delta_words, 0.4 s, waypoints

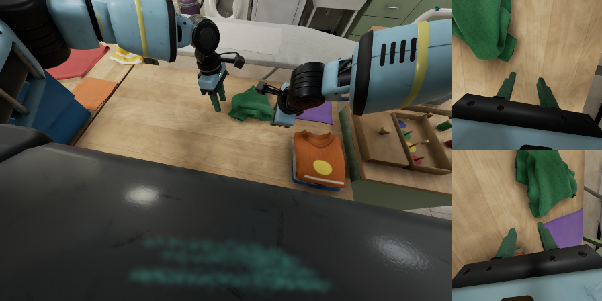R 171 408 343, 1 91 41, 20 -40 89, 44. L -20 403 398, 19 98 -11, -32 -5 -95, 44. Base. Head 11 63. Camera 1325, 0 89 46, 100 0 0

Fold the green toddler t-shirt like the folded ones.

R left 5 down 1 away 7 tipaway 10 tipright 6 L right 2 away 10 tipaway 5 cw 2 E501500
